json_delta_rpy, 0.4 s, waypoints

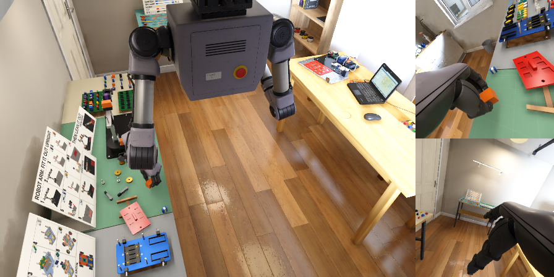R 473 -277 1246, 43 27 -86, 90 -22 38, 96, tips 15 -12 123, 26 105 124, 5 106 125, -16 106 122, -40 102 103. L 19 299 901, 1 7 -100, 77 64 5, 21, tips 15 -29 124, 22 -64 125, 5 -65 125, -12 -42 56, -28 -40 51. Base. Camera -835 262 1947, 70 -19 -69, -27 -96 0

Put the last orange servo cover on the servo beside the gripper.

{"right": {"position": {"x": 0.0, "y": -0.1, "z": 0.1}}, "left": {"position": {"x": 95.2, "y": 9.5, "z": 64.8}, "rotation": {"roll": 7.0, "pitch": -6.6, "yaw": 23.2}, "grip": 0.06, "thumb": {"thumb_x": 3.2, "thumb_y": -23.0, "thumb_z": -8.0}, "index": {"index_x": -1.0, "index_y": 11.9, "index_z": -4.2}, "middle": {"middle_x": 0.0, "middle_y": 10.1, "middle_z": -4.1}, "ring": {"ring_x": 0.1, "ring_y": -0.2, "ring_z": -0.2}, "little": {"little_x": 0.2, "little_y": -0.2, "little_z": -0.4}}}
